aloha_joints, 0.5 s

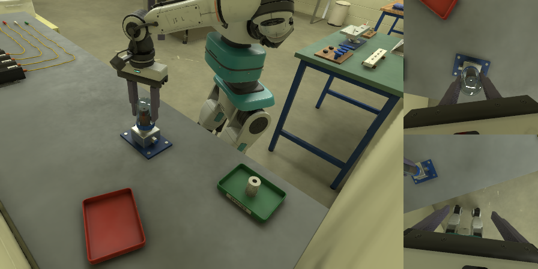R joints 102 13 -70 97 -74 110 -91, 372 -12 1103, 0 0 -100, 0 -100 0, 128. L joints -52 136 42 96 117 -70 84, 483 293 959, -1 -1 -100, 75 -66 0, 54. Torso joints 356. Base. Camera 589 918 1417, -33 -69 -64, -93 36 10
[-0.909, 2.373, 0.735, 1.667, 2.038, -1.224, 1.462, 0.42, 1.785, 0.224, -1.224, 1.691, -1.300, 1.926, -1.588, 1.00, 0.356, 0.000, 0.000, 0.000]

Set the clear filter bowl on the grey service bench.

[-0.883, 2.381, 0.745, 1.657, 2.053, -1.261, 1.442, 0.33, 1.785, 0.225, -1.223, 1.693, -1.299, 1.926, -1.587, 1.00, 0.356, 0.000, 0.000, 0.000]
